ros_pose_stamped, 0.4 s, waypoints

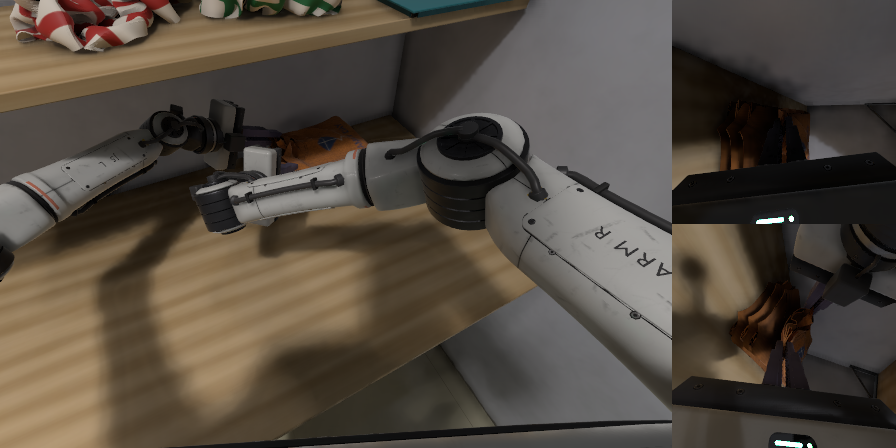R 627 69 880, 83 -25 -49, 47 -14 87, 6. L 749 114 881, 64 -59 -49, 36 -34 87, 7. Base. Head -3 52. Camera 145 -4 1296, 62 -3 -78, -5 -100 0
right_pose: {position: {x: 0.6270, y: 0.0690, z: 0.8800}, orientation: {x: 0.693, y: 0.517, z: 0.301, w: 0.403}}
right_gripper: {position: 0.0062}
left_pose: {position: {x: 0.7491, y: 0.1145, z: 0.8813}, orientation: {x: 0.791, y: 0.344, z: 0.203, w: 0.463}}
left_gripper: {position: 0.0071}
base: {forward: 0.0000, left: 0.0000, turn_left: 0.000}
head: {pan: -0.052, tilt: 0.901}

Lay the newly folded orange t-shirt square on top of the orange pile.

right_pose: {position: {x: 0.6239, y: 0.0753, z: 0.8645}, orientation: {x: 0.702, y: 0.527, z: 0.288, w: 0.383}}
right_gripper: {position: 0.0066}
left_pose: {position: {x: 0.7463, y: 0.1204, z: 0.8641}, orientation: {x: 0.806, y: 0.346, z: 0.192, w: 0.440}}
left_gripper: {position: 0.0041}
base: {forward: -0.0002, left: 0.0000, turn_left: 0.000}
